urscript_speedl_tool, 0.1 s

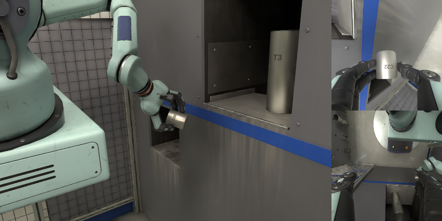R 59 -197 424, 0 100 0, -51 0 86, 152, tips 0 -92 177, 15 90 178, -15 90 178. L 16 271 848, 47 70 54, -40 71 -57, 47, tips 0 35 176, 15 -34 178, -15 -34 177. Camera 559, -1 28 96, 100 5 0

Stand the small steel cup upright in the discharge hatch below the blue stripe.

speedl(in_tool([0.000, 0.000, 0.000, 0.00, 0.00, 0.00]), a=5) # right
rq_move(0) # right
set_thumb([0.000, 0.000, 0.000]) # right
set_index([0.000, 0.000, 0.000]) # right
set_middle([0.000, 0.000, 0.000]) # right
speedl(in_tool([-0.123, 0.049, 0.104, 0.09, 0.01, 0.71]), a=5) # left
rq_move(202) # left
set_thumb([0.000, 0.000, 0.000]) # left
set_index([0.000, 0.000, 0.000]) # left
set_middle([0.000, 0.000, 0.000]) # left
